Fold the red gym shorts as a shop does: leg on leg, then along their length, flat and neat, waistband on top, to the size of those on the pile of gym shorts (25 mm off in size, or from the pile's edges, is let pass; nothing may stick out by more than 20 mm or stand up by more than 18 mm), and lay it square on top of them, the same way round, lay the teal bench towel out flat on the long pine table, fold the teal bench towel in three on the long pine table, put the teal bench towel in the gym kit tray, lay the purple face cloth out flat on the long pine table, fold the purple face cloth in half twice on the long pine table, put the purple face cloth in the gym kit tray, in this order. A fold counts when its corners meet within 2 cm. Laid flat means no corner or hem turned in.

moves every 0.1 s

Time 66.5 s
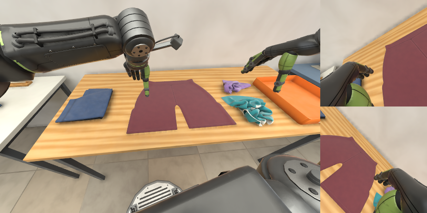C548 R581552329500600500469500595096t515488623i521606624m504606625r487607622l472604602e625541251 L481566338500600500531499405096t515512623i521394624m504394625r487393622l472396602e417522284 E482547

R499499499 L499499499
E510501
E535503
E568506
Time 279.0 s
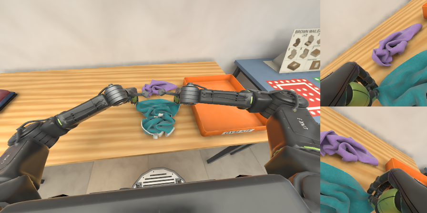C552 R519616347493599510512491599000t516545621i524559626m504556625r487552622l472554609e596570303 L465616347509599509504509400000t516455622i517442626m504447624r487450621l472448609e394587282 E495552

R501469501503494500500r500499500 L497469496503501500500
R501468500504494500500 L497468496503500500500
R500466500505494500500m501491496 L498466496504500500500e496484506
R500464499505495500500 L498464496505501500500
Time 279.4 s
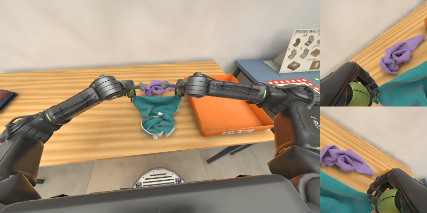C552 R519602348492598515503485599000t516546621i524559625m503556625r487551622l472554609e599563302 L464602346509598515503515401000t516455622i517442626m504447624r487450621l472448609e392582284 E495552

R500463498506496500500e505482499 L497463495507501501500
R500462498507498501500l500499500 L498463494508501500500
R499462497508498501500 L498462494508500500500
R499461497509498501500 L497461495508500500500
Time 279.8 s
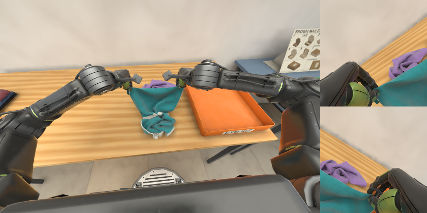C552 R519586348490596526499474597000t516546621i524559626m503556625r488551622l472553609e601557302 L462586344509596526503526403000t516455622i517442626m504447624r487450621l472448609e391576285 E495552

R500461498509498501500 L497460495508501500500
R500460498508498501500 L497460495508501500500
R500459497508498500500e502482498 L498459494509501500500e497482503
R500459497509497500500e502481498 L498459494509500500500e498481504
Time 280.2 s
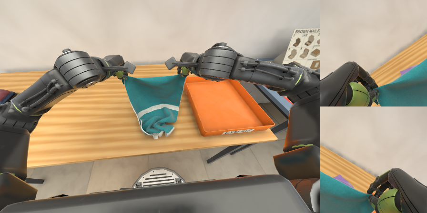C552 R519568347488592537497462592000t516546621i524559626m503556625r488551622l472553609e601550301 L461569343509592538501538408000t516455622i517442626m504447624r487450621l472448609e389569287 E495552

R500459496509497501500 L498459494509500500500e499482504
R500459496509498501500 L498459494509501499500e500484503
R500459497509498501500t503523488 L498459494509501500500e500483503
R499459496509498501500 L497459495509501500500e500480502
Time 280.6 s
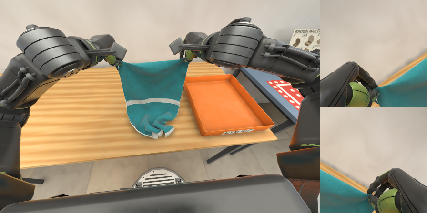C552 R519551347485586549494450586000t516546621i524559626m503556625r488551622l472553609e602544300 L460551341510586550501550413000t516455622i517442626m504447624r487450621l472448609e389561288 E495552

R499459496509498501500 L498459495509501500500e502481503
R499460496508497501500i496480492 L498460494508500500500e502484504
R500460496508497501500e501491498 L498460494508500500500e502483503
R500461495509498501500m501490496e499487497 L498461495509501500500e501482501
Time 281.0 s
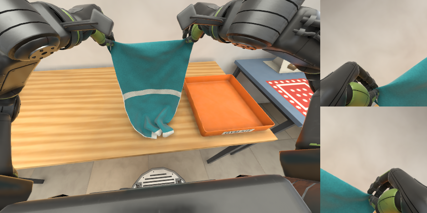C552 R518534346482579558492440579000t515546621i523560626m503556625r488551622l472553609e602538299 L460534340510579560500560420000t516455622i517442626m504447624r487450621l472448609e390553289 E495552

R499462495509498501500 L499462495509501499500
R499462495508498501500 L498463494508500499500
R499464495508498501500t504524487 L498464494508500500500
R499466495508498501500r500499500 L499465495508501500500
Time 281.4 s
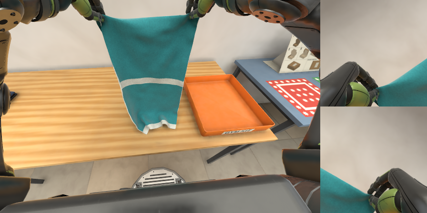C552 R518518345479571567491431571000t515546621i522560626m503556625r487551622l472553609e601532298 L459518338511571569500570428000t516455622i517442626m504447624r487450621l472448609e391546290 E495552

R499467494507498501500 L499467495507501500500
R499468494507498501500m502490495e498488497 L499468495507500500500
R499469494507499501500i497479491e499488497 L499469496507500500500
R500471494507499501500 L500471496507501500500
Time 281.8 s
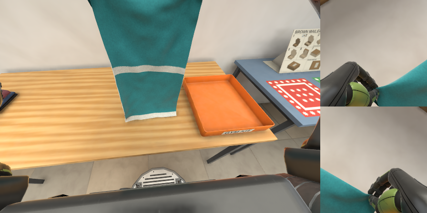C552 R517505343477564573490424564000t514546621i520560626m504556626r488550622l472553609e600528297 L459505337512564576499576435000t516455622i517442626m504447624r487450621l472448609e392540290 E495552

R499473495506498500500 L500473496506501500500
R499474495506498500500 L499474496506500500500
R499476495505499501500 L499476496506500499500
R499480495504499501500 L500480496505500499500
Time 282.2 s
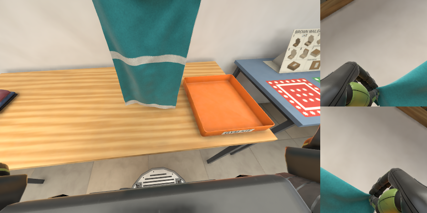C552 R517494341475558577489419558000t514546621i518560626m504556626r488550622l472553609e599524297 L459494336513558581499581442000t516455622i517442626m504447624r487450621l472448609e393536291 E495552

R499488496 L500488497
R500496498501500500500
R500499499501500500500
hold
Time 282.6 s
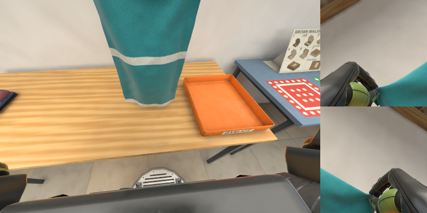C552 R517492341475557578489418556000t514546621i518560626m504556626r488550622l472553609e599524297 L459493336513557581499582443000t516455622i517442626m504447624r487450621l472448609e394535291 E495552

hold
hold
R501499498 L499499498
hold
